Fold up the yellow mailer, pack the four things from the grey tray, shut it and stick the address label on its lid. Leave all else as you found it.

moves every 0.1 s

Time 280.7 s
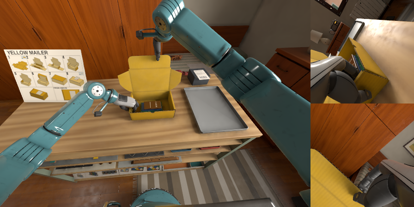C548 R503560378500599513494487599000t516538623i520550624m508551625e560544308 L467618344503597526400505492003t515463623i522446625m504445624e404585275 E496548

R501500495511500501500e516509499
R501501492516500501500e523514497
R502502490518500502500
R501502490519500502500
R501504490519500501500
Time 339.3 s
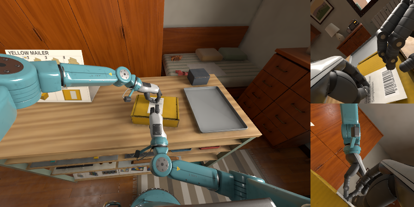C548 R499602328499547588499412547014t515532625i521561626m504562625e571610257 L499607351518598505405519475000t517455620i521445624m505443624e420537300 E496548

R516491500 L501515505499503502500t499507503
R517491500 L502514506499503501500t498508503i500499500m499498501
R517490500 L503513506499503501500t497509503
R517490501 L504512506500503501500i500499501
R518490501 L505511506500504501500t494507502m500498501
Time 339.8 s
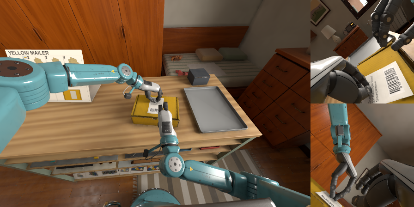C548 R508597327499547588499412547014t515532625i521561626m504562625e579608255 L500607353518598503404518480000t522457621i521442625m504442624e423539301 E496548

R517491500 L504511506500504501500t494504502i500502500m500500501
R517491501e517493501 L504510504i500502499
R518490501e518492502 L503509501500502500500t494505502i500501499
R520490502 L501509492t494506502i500499500m500498501
R521493503 L500510484
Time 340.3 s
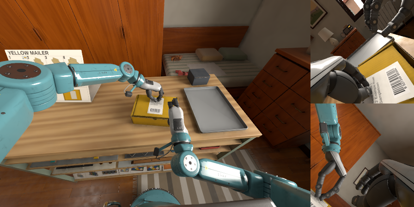C548 R518591326499547588499412547014t515532625i521561626m504562625e589605255 L501607353518598502403518484000t518458622i521443624m504443625e425540301 E496548

R521493503 L499510478t497507502m500498500
R520492502 L498510475i500499500
R520492502 L498510474499501501500
R521493502 L497510475t503508503
R521493502e522485500 L497509474t503505503i500502500m500501501
